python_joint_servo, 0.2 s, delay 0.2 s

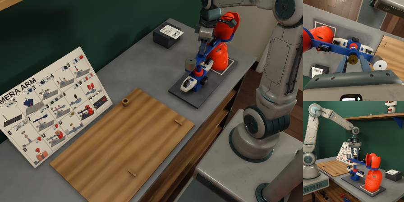R joints 28 6 2 116 0 58 132, 411 -179 250, 1 -1 -100, -37 93 -1, 38. Torso joints 501. Base. Camera 50 613 946, 39 -49 -78, -78 -63 0
arm.servo_j([0.496, 0.098, 0.028, 2.030, -0.006, 1.004, 2.297])
arm.gripper.move(0.038)
torso.move(0.501)
base.move(0.000, 0.000, 0.000)

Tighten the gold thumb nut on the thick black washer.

arm.servo_j([0.545, 0.102, 0.074, 2.027, -0.001, 1.006, 1.292])
